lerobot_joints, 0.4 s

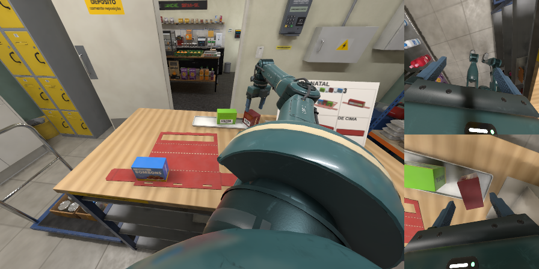R joints 78 90 -67 38 -99 96 161, 239 -787 114, 0 0 -100, -55 -84 0, 80. L joints -31 132 43 123 123 -75 55, 355 218 191, 0 0 -100, 0 -100 0, 110. Torso joints 412. Base. Head -54 38. Camera 79 -70 453, 46 -64 -61, -81 -58 0
{"right_j1.pos": 78.2, "right_j2.pos": 89.7, "right_j3.pos": -67.4, "right_j4.pos": 38.0, "right_j5.pos": -98.6, "right_j6.pos": 96.4, "right_j7.pos": 161.0, "right_grip.pos": 73, "left_j1.pos": -30.8, "left_j2.pos": 132.4, "left_j3.pos": 43.4, "left_j4.pos": 123.3, "left_j5.pos": 122.6, "left_j6.pos": -74.6, "left_j7.pos": 55.3, "left_grip.pos": 100, "t1.pos": 412.3, "forward.pos": 0.0, "left.pos": 0.0, "turn_left.pos": 0.0, "pan.pos": -54.5, "tilt.pos": 37.8}

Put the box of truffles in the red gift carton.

{"right_j1.pos": 70.9, "right_j2.pos": 89.2, "right_j3.pos": -73.0, "right_j4.pos": 36.5, "right_j5.pos": -88.5, "right_j6.pos": 88.4, "right_j7.pos": 159.8, "right_grip.pos": 73, "left_j1.pos": -30.8, "left_j2.pos": 132.4, "left_j3.pos": 43.4, "left_j4.pos": 123.3, "left_j5.pos": 122.6, "left_j6.pos": -74.6, "left_j7.pos": 55.3, "left_grip.pos": 100, "t1.pos": 412.3, "forward.pos": -0.1, "left.pos": 0.1, "turn_left.pos": 0.0, "pan.pos": -54.5, "tilt.pos": 37.8}
